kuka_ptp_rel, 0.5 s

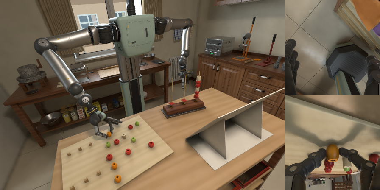R joints 80 91 -132 109 -7 -6 -17, 411 -455 871, 51 20 -84, -37 93 0, 21, tips 0 -20 145, 23 96 135, 0 18 146, -23 98 133. L joints 61 93 -131 121 -12 -30 -146, 207 440 810, 17 2 -99, 49 -87 7, 126, tips 0 76 145, 23 -74 147, 0 -74 147, -23 -74 147. Torso joints 857. Base. Camera 1011 -546 1431, -75 44 -50, 55 83 -9

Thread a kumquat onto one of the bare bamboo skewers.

R: PTP_REL {A1 1.65, A2 1.77, A3 2.89, A4 2.68, A5 -4.74, A6 -1.29, A7 0.66}
R: GRIP(6.1)
R: SET_index({index_x 0.0, index_y -7.7, index_z 5.3})
R: SET_ring({ring_x 0.0, ring_y -3.7, ring_z 2.5})
L: PTP_REL {A1 -0.02, A2 0.01, A3 -0.02, A4 -0.02, A5 0.07, A6 0.03, A7 -0.04}
